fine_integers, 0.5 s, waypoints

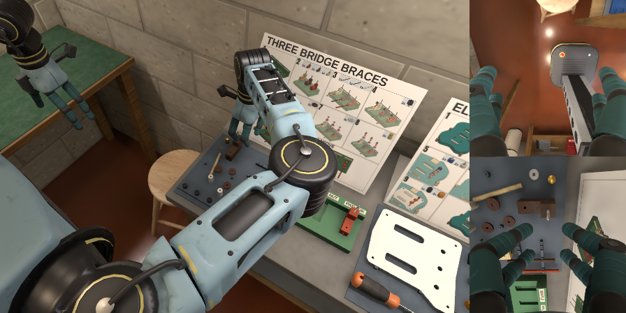R 562 -116 945, -1 -1 -100, 100 -3 -1, 32, tips 19 -24 131, 19 24 131, -19 24 131, -19 -24 131. L 319 251 1047, 0 0 -100, 0 -100 0, 112, tips 19 66 131, 19 -66 131, -19 -66 131, -19 66 131. Base. Camera 93 -344 1553, 51 29 -81, 52 -86 2
56211,-11621,94454,22533,21875,-144,3226,1854,-2430,13087,1857,2417,13138,-1857,2362,13133,-1857,-2420,13126,31851,25100,104678,31411,2,-26,11170,1856,6611,13104,1857,-6613,13101,-1857,-6613,13102,-1857,6614,13101,0,0,0

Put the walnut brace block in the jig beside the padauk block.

56342,-10672,89951,22482,21993,-19,3197,1854,-2458,13158,1857,2408,13144,-1857,2384,13140,-1857,-2381,13142,31844,25077,104678,31408,1,-15,11170,1856,6611,13104,1857,-6614,13101,-1857,-6614,13101,-1857,6613,13101,5,-8,-1
